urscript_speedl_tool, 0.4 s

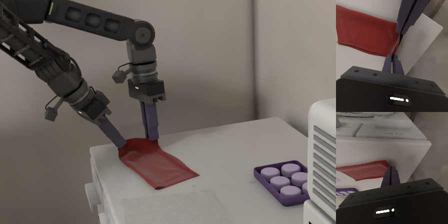R -158 516 1300, 48 84 23, -51 6 86, 2. L -78 519 1342, 4 100 -4, -51 6 86, 7. Camera 1413, -2 33 95, 100 7 0

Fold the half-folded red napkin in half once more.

speedl(in_tool([-0.052, -0.148, -0.086, 0.06, -0.09, -0.04]), a=5) # right
rq_move(246) # right
speedl(in_tool([0.003, -0.149, -0.099, 0.07, -0.09, 0.00]), a=5) # left
rq_move(238) # left
